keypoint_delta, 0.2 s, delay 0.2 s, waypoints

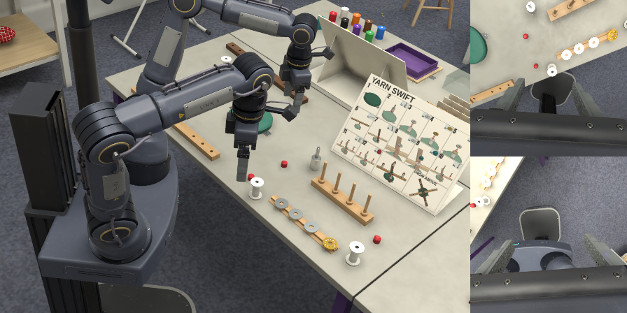R 75 821 931, 0 100 0, -8 0 -100, 110. L 224 908 1288, 0 100 0, 21 0 -98, 73. Base. Camera 1260, 5 66 75, 100 -7 0

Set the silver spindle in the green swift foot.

R500500500500500500500500500 L540560530516500528484500472 B501499500
